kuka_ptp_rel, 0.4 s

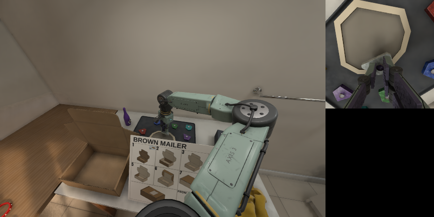R joints 45 109 -102 103 -75 75 -79, 727 43 813, 1 -1 -100, 72 69 0, 12. Torso joints 618. Base. Camera 242 9 1361, 79 9 -61, 11 -99 0

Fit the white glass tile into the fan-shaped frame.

PTP_REL {A1 6.01, A2 0.85, A3 0.02, A4 5.36, A5 -0.41, A6 -1.70, A7 4.56}
GRIP(8.7)
